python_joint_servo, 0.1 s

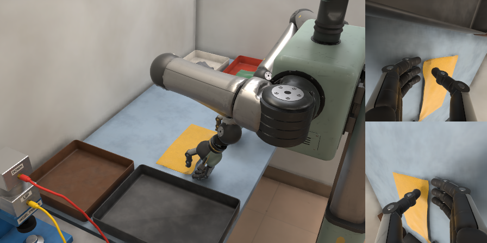R joints 72 67 -124 134 -16 -60 -65, 400 -254 29, 53 1 -85, -85 -3 -53, 22, tips 0 -21 145, 23 19 146, 0 19 146, -23 19 147. L joints 90 -11 -131 115 -74 -42 44, 399 1 30, 52 1 -85, 85 3 52, 22, tips 0 21 145, 23 -19 147, 0 -19 146, -23 -19 147. Torso joints 778. Base. Camera -63 920 933, 40 -72 -56, -88 -48 0
right.servo_j([1.261, 1.171, -2.165, 2.334, -0.274, -1.045, -1.143])
right.gripper.move(0.022)
right.move_thumb(0.000, -0.021, 0.145)
right.move_index(0.023, 0.019, 0.146)
right.move_middle(0.000, 0.019, 0.146)
right.move_ring(-0.023, 0.019, 0.147)
left.servo_j([1.573, -0.199, -2.284, 2.016, -1.292, -0.730, 0.774])
left.gripper.move(0.022)
left.move_thumb(0.000, 0.021, 0.145)
left.move_index(0.023, -0.019, 0.147)
left.move_middle(0.000, -0.019, 0.146)
left.move_ring(-0.023, -0.019, 0.147)
torso.move(0.778)
base.move(0.000, 0.000, 0.000)

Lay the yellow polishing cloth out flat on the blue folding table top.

right.servo_j([1.293, 1.181, -2.123, 2.380, -0.486, -1.030, -0.965])
right.move_middle(0.000, 0.020, 0.146)
left.servo_j([1.593, -0.191, -2.249, 2.065, -1.316, -0.694, 0.801])
left.gripper.move(0.023)
left.move_index(0.023, -0.019, 0.146)
left.move_middle(0.000, -0.020, 0.147)
torso.move(0.775)
